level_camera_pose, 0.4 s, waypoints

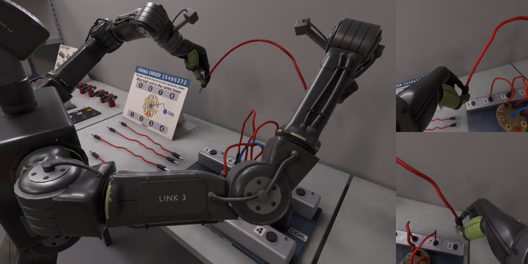R 285 242 554, -22 92 33, 77 -4 63, 3, tips 17 35 124, 18 61 126, 7 45 63, -10 43 56, -22 42 51. L 15 222 698, 33 94 -11, -51 8 -86, 3, tips 20 -33 124, 16 -59 125, 7 -45 63, -11 -44 56, -22 -42 51. Base. Camera 602, -1 50 86, 100 2 0
R571561389478592533577496563003t500500500i500500500m500500500r500500500l500500500 L504555424533594489449508414003t500500500i500500500m500500500r500500500l500500500 B500500500

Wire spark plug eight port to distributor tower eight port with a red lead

R579575379469583546580496560000t503521492i501479492l501500500 L517568409548586481452507413000t503463481i508536479r500501500l500501500
